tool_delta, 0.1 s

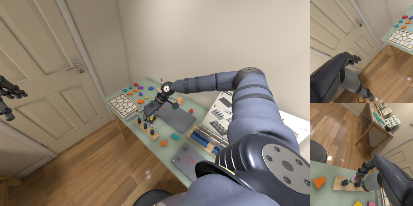R -18 506 376, 0 100 0, -90 0 -43, 4, tips 12 36 124, 24 54 125, 6 56 125, -10 43 56, -22 42 51. L -441 229 235, 0 100 0, 51 0 -86, 96, tips 15 12 123, 21 -106 124, 4 -106 125, -13 -107 122, -28 -104 102. Base. Head -31 44. Camera 668, 0 69 73, 100 0 0

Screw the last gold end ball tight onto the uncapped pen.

R500500500500500500496t505506499i500497499m500497499r500500500l500500500 L500500500 B500500500 E501500
